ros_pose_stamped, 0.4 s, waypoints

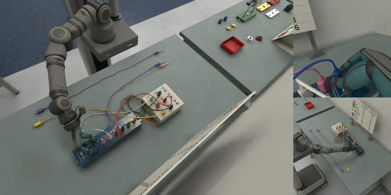R 612 -364 72, 58 53 -61, 68 -74 1, 4, tips 14 28 104, 13 51 104, 6 38 53. Base. Camera 804 -329 747, -33 36 -87, 62 78 10
pose: {position: {x: 0.6117, y: -0.3639, z: 0.0716}, orientation: {x: -0.836, y: -0.328, z: -0.411, w: 0.156}}
gripper: {position: 0.0041}
thumb: {thumb_x: 0.0141, thumb_y: 0.0278, thumb_z: 0.1039}
index: {index_x: 0.0131, index_y: 0.0512, index_z: 0.1045}
middle: {middle_x: 0.0057, middle_y: 0.0376, middle_z: 0.0530}
base: {forward: 0.0000, left: 0.0000, turn_left: 0.000}

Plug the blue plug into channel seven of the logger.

pose: {position: {x: 0.6124, y: -0.3620, z: 0.0618}, orientation: {x: -0.837, y: -0.329, z: -0.408, w: 0.158}}
gripper: {position: 0.0000}
thumb: {thumb_x: 0.0154, thumb_y: 0.0559, thumb_z: 0.0898}
index: {index_x: 0.0186, index_y: 0.0231, index_z: 0.0895}
middle: {middle_x: 0.0056, middle_y: 0.0380, middle_z: 0.0530}
base: {forward: 0.0000, left: -0.0002, turn_left: 0.000}
